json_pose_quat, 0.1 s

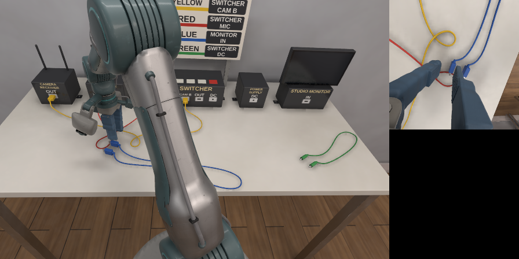R 340 407 54, -8 -2 -100, -99 -12 8, 29. Base. Camera -135 -13 637, 71 19 -68, 31 -95 5
{"arm": {"position": [0.340, 0.407, 0.054], "rotation": [0.034, 0.748, -0.663, -0.022], "gripper": 0.029}, "base": [0.000, 0.000, 0.000]}

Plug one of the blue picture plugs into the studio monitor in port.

{"arm": {"position": [0.337, 0.409, 0.047], "rotation": [0.032, 0.727, -0.685, -0.032]}}
